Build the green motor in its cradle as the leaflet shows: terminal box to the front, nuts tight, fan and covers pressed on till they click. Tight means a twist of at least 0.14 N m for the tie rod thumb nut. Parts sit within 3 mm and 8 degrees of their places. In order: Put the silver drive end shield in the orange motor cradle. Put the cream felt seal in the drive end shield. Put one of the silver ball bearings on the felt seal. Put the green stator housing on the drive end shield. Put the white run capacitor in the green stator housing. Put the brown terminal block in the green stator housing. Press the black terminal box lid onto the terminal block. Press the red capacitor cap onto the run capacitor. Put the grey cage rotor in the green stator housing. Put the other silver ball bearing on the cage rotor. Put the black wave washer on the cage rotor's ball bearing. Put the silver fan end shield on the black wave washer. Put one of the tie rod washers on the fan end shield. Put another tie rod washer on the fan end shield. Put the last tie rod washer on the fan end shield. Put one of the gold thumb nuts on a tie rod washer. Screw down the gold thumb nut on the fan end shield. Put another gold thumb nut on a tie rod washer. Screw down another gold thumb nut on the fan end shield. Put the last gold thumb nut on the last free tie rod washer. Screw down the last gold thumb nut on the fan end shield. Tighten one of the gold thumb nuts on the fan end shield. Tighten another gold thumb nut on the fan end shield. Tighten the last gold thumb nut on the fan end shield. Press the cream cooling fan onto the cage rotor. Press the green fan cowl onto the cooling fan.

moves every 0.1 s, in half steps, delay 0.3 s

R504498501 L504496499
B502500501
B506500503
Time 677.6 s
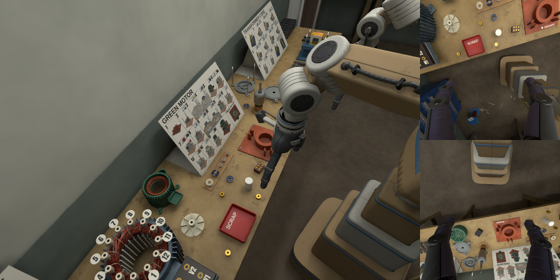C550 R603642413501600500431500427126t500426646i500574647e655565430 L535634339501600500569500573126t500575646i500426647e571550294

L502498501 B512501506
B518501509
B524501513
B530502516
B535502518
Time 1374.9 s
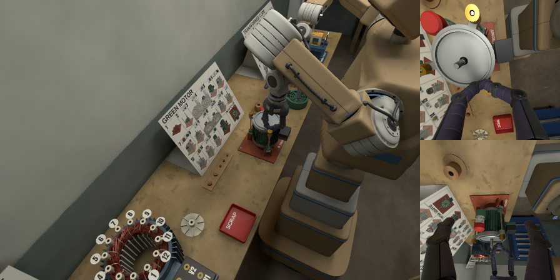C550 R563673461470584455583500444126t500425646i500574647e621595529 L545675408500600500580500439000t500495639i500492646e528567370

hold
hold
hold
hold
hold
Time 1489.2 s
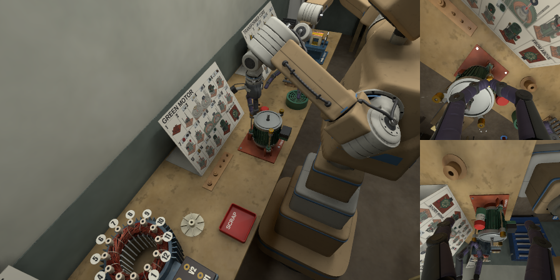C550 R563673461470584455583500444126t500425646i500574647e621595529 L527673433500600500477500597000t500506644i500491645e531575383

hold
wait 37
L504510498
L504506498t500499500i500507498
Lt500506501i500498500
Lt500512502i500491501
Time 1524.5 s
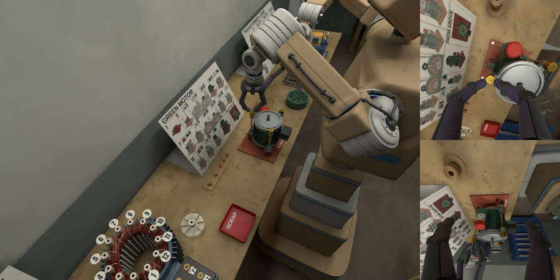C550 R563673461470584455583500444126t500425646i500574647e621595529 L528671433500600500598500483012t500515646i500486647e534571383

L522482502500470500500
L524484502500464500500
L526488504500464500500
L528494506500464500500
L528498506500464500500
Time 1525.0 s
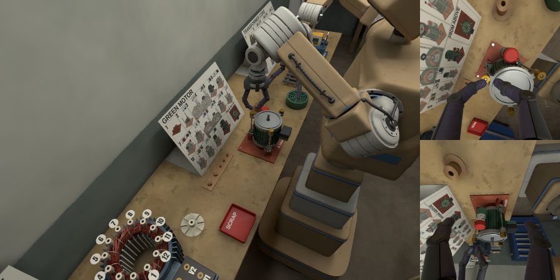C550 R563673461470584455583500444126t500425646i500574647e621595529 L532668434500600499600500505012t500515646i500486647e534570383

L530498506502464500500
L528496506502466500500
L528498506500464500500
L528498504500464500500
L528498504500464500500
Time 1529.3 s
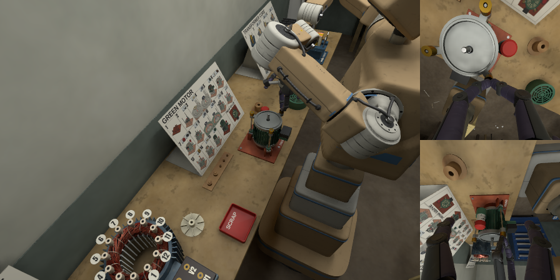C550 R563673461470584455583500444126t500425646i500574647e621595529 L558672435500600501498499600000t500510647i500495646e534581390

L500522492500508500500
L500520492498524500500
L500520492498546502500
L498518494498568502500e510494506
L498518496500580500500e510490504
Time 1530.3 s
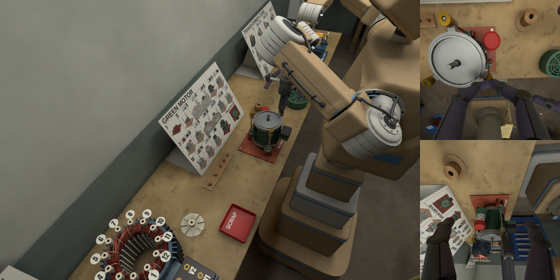C550 R563673461470584455583500444126t500425646i500574647e621595529 L559673434501600501556499583000t500507645i500496643e536578390

hold
hold
hold
hold
L498516492498502500500
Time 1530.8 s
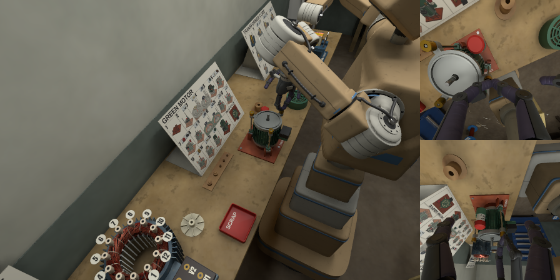C550 R563673461470584455583499444126t500425646i500574647e621595529 L559673435501600501581499559000t500509646i500498643e536578390

hold
hold
hold
hold
hold
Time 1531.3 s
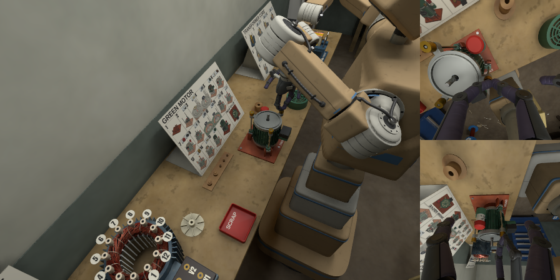C550 R563673461470584455583500444126t500425646i500574647e621595529 L559673435501600501581499558000t500509646i500498643e536578390

hold
hold
hold
hold
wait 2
L498510492t500494499i500500502
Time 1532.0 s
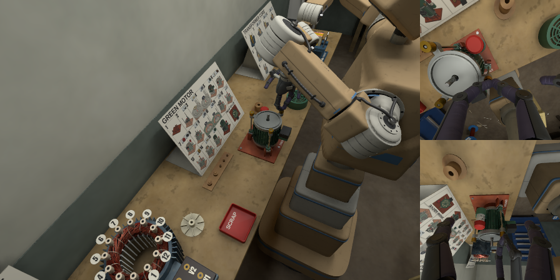C550 R563673461470584455583500444126t500425646i500574647e621595529 L559673435501600501581499558000t500509646i500498643e536578390

L500502492t500498499i500496502
L498496492t500502500i500491503
L500488494500496502500t500505500i500489503
L500486494500484502500i500489503
L502488496500470500500
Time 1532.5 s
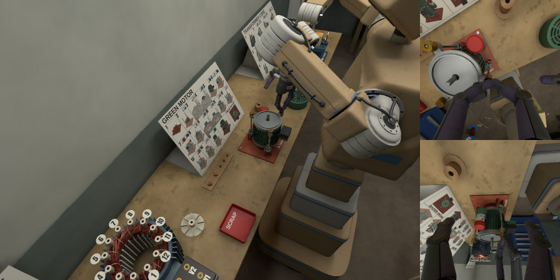C550 R563673461470584455583499444126t500425646i500574647e621595529 L559672434501600500581499558000t500510646i500497644e536578389

L502492496500462500500
L502498498500462500500i500499500
L502502498500470500500
L502502498500478500500
L502500496500488500500
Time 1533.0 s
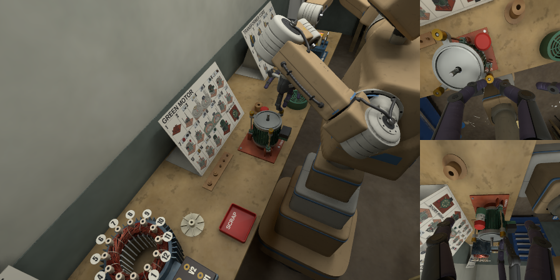C550 R563673461470584455583500444126t500425646i500574647e621595529 L558670434500600500564500577011t500514646i500487647e535578389

hold
hold
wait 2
L498498498t500494500i500505500
hold
L498500498t500494500i500505500
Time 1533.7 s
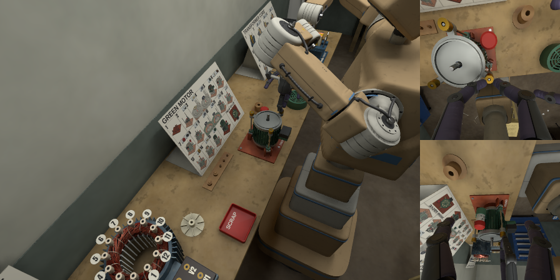C550 R563673461470584455583500444126t500425646i500574647e621595529 L559671434501600500556500583011t500514646i500487647e535579389

L500504496t500495500i500505500
L500506496t500498499i500502499
L500506496t500496498i500506498
L500510494
L500512494
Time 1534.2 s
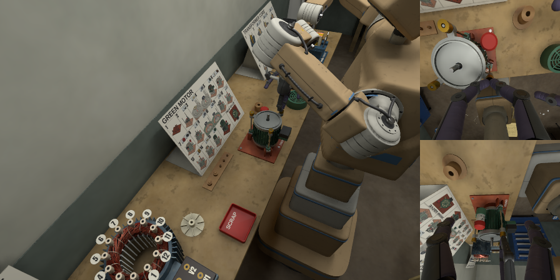C550 R563673461470584455583500444126t500425646i500574647e621595529 L558671434501600500556500583000t500507647i500492647e535579389

L500516494
L500520492
hold
L502522494500502500500
L502522494500516500500
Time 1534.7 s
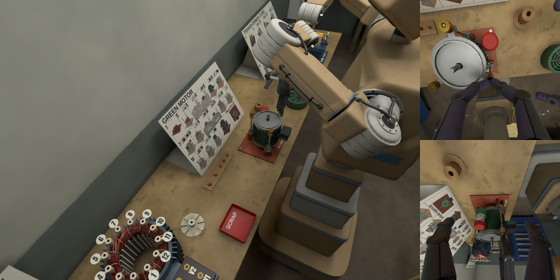C550 R563673461470584455583500444126t500425646i500574647e621595529 L558672434501600500556499583000t500508646i500493645e534579389

L500522494498534500500
L500522494498560500500
L500520492498580502500
L500518492500592502500
L498518490498592502500
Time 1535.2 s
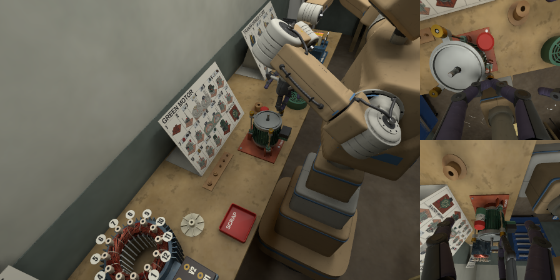C550 R563673461470584455583499444126t500425646i500574647e621595529 L558672434501600500573499568000t500507646i500496644e535579389

L494518492498584502500
L492518492500576502500e500510506
L494518494500560502500e494516506
L494518494498542502500e498512506
L494518494498522502500
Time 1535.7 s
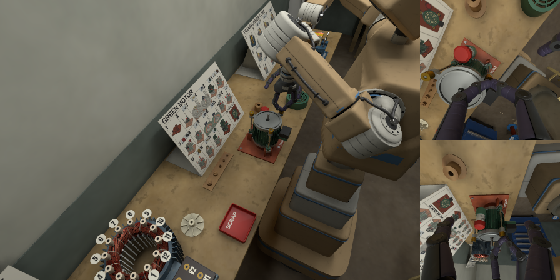C550 R563673461470584455583500444126t500425646i500574647e621595529 L559673433501600500600499505000t500507645i500496644e537575389

hold
hold
hold
hold
hold
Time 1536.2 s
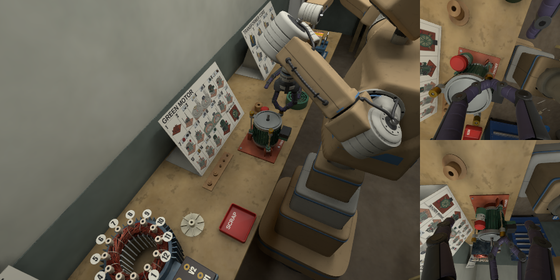C550 R563673461470584455583500444126t500425646i500574647e621595529 L559672433500600500598500479000t500507645i500496644e537575389

hold
hold
hold
hold
hold
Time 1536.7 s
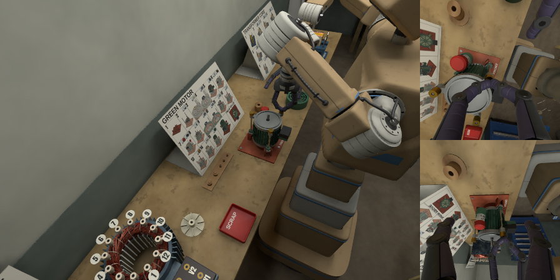C550 R563673461470584455583500444126t500425646i500574647e621595529 L559672433500600499598500480000t500507645i500496644e537575389

hold
L496512496
L496504498t500497500i500500501
L496498500t500502500i500495501
L496494502t500506500i500492501
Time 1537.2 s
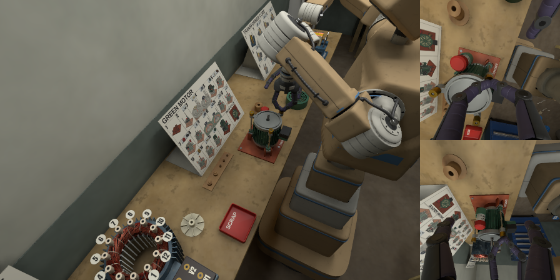C550 R563673461470584455583500444126t500425646i500574647e621595529 L559672433500600499598500480000t500507645i500495645e537575389

L498492500t500506500i500491501
L502492498i500494501
L504494496
hold
hold
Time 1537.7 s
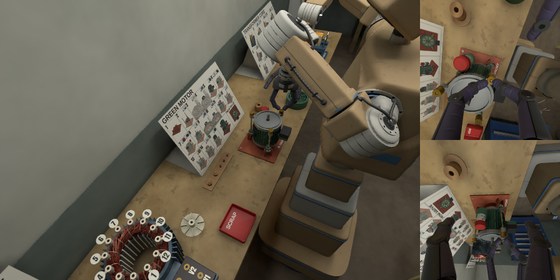C550 R563673461470584455583499444126t500425646i500574647e621595529 L558671434500600499598500480010t500514646i500487646e538575389

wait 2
L502498498502488500500
L502498498502470500500
L502498496500440500500
L502498496500412498500
L502498496500398498500
